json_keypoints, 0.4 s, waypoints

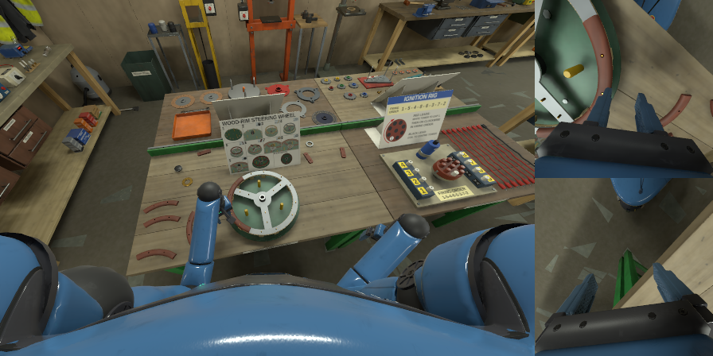R 269 -439 100, 0 0 -100, 56 83 0, 94. L 395 184 100, 0 0 -100, -56 83 0, 40. Base. Camera 101 -2 848, 55 -1 -83, -2 -100 0
{"right": {"points": [269.0, -438.8, 219.6, 237.2, -486.2, 99.6, 300.8, -391.6, 99.5]}, "left": {"points": [394.4, 184.9, 219.9, 377.6, 209.5, 99.8, 411.7, 159.5, 100.0]}, "base": [0.0, 0.0, 0.000]}

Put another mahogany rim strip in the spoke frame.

{"right": {"points": [268.9, -438.3, 219.8, 237.0, -485.8, 99.9, 300.7, -391.2, 99.8]}, "left": {"points": [379.8, 344.7, 211.7, 372.3, 373.3, 91.5, 388.2, 315.0, 91.9]}, "base": [0.0, -0.1, 0.000]}
